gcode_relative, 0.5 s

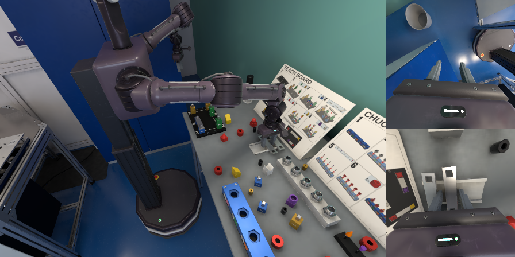R 604 -255 20, 0 0 -100, -100 -6 0, 40. L 322 533 142, -1 0 -100, -43 -90 0, 46. Base. Camera 180 -795 707, 10 74 -66, 97 -22 -11

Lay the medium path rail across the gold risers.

T1 G91 G1 X-0.5 Y0.1 Z0.2 A0.0 B0.0 C0.0 S0.0
